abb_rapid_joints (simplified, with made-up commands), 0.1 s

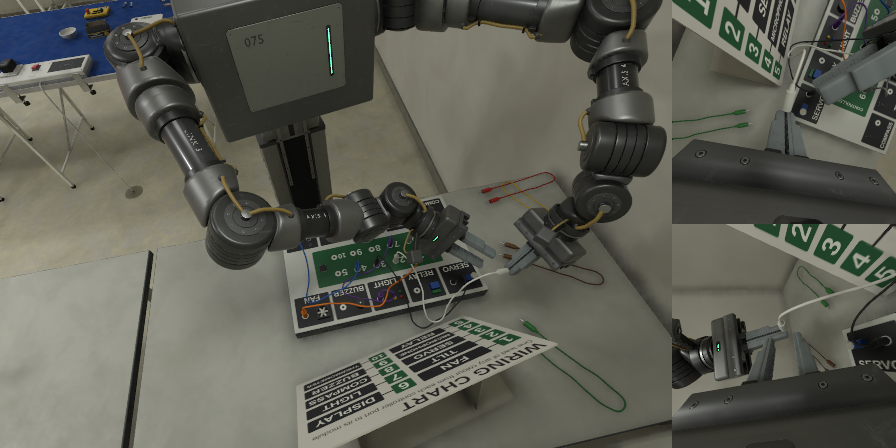R joints 74 -6 -113 88 8 -52 -13, 543 234 196, 67 65 -36, -8 -41 -91, 27. L joints 97 43 -116 84 -51 25 -133, 581 286 179, 1 -42 -91, -100 -1 0, 2. Torso joints 792. Base. Camera 774 -129 831, -55 15 -82, 36 93 -6
T_ROB_R: MoveAbsJ [73.6,-6.3,-113.1,88.0,7.5,-52.5,-12.5], v10, fine, tool0;
T_ROB_R: g_MoveTo 26.7;
T_ROB_L: MoveAbsJ [96.9,42.7,-116.3,84.5,-50.7,24.7,-132.6], v10, fine, tool0;
T_ROB_L: g_MoveTo 1.9;
Set_torso [792.1];
Set_base [0.0,0.0,0.0];

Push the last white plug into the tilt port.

T_ROB_R: MoveAbsJ [73.2,-7.0,-112.3,85.7,6.1,-51.5,-12.2], v100, fine, tool0;
T_ROB_L: g_MoveTo 0.0;
Set_base [0.1,0.0,0.0];
